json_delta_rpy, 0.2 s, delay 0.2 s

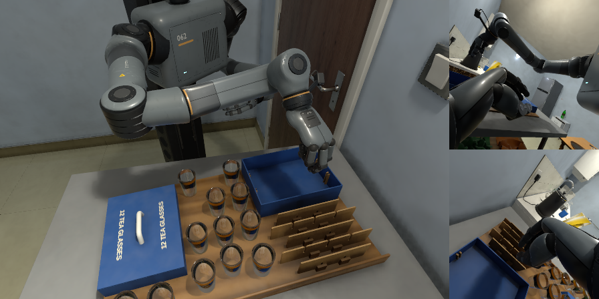R 629 -99 193, 4 -2 -100, 93 -36 5, 10, tips 17 34 123, 25 60 125, 6 60 125, -13 40 67. L 244 -11 149, -42 -89 -15, -76 44 -47, 15, tips 17 -31 123, 25 -63 124, 6 -63 124, -14 -63 121. Camera 792 -527 627, -54 50 -68, 71 71 -5

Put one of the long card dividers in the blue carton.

{"right": {"position": {"x": 22.2, "y": -15.8, "z": -34.2}, "rotation": {"roll": 0.0, "pitch": -0.6, "yaw": -4.0}, "grip": 0.11}}
